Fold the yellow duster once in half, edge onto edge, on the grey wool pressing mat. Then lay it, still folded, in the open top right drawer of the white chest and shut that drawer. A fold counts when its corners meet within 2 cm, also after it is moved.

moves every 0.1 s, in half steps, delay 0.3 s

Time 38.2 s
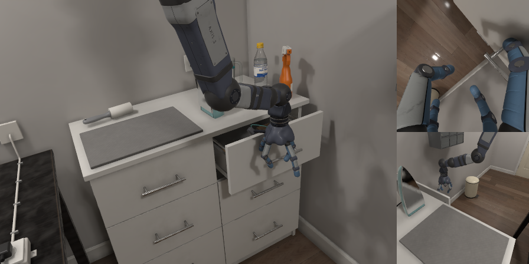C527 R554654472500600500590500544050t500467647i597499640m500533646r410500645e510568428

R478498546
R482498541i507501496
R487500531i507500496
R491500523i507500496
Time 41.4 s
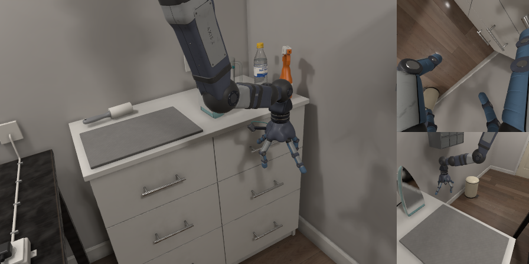C527 R556650467500600500589500545109t500437647i615500629m500563646r387500630e509569424

done
